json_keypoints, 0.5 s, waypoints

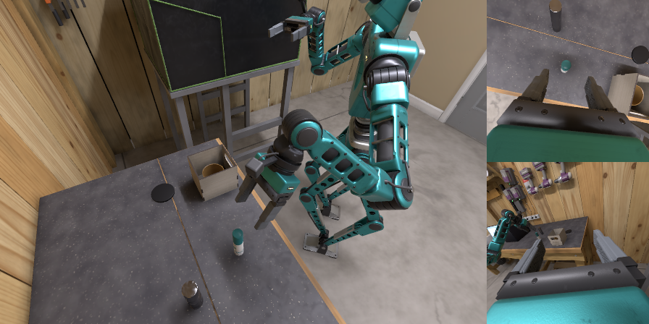R 394 -7 296, 46 89 -7, 88 -46 -9, 94. L 314 651 153, 33 39 -86, 76 -65 0, 70. Camera 233 937 612, 22 -66 -72, -95 -31 -2
{"right": {"points": [339.7, -113.6, 304.0, 344.1, 19.2, 300.9, 444.7, -33.3, 290.3]}, "left": {"points": [273.9, 605.1, 256.1, 348.2, 621.9, 153.0, 280.0, 680.7, 152.8]}}

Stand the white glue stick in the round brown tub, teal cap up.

{"right": {"points": [339.7, -113.7, 304.0, 344.1, 19.1, 300.9, 444.7, -33.4, 290.3]}, "left": {"points": [274.6, 608.4, 251.6, 345.6, 628.2, 148.3, 282.4, 682.0, 148.5]}}
